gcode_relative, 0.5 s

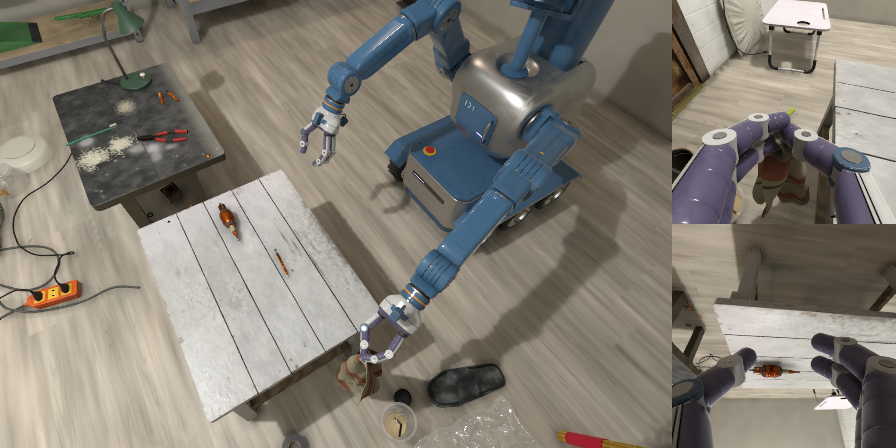R 705 -120 468, 52 9 -85, -17 99 0, 49, tips 0 -34 145, 12 32 146, -12 32 146. L 881 436 442, 85 19 -48, 22 -98 0, 0, tips 0 5 144, 12 -3 145, -12 -8 146. Camera 1062 589 1266, -30 -48 -83, -85 52 1

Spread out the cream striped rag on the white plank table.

T1 G91 G1 X0.0 Y0.0 Z0.0 A0.0 B0.0 C0.0 S49.5
T2 G91 G1 X17.3 Y-34.0 Z-50.0 A0.1 B-0.2 C-2.4 S0.0
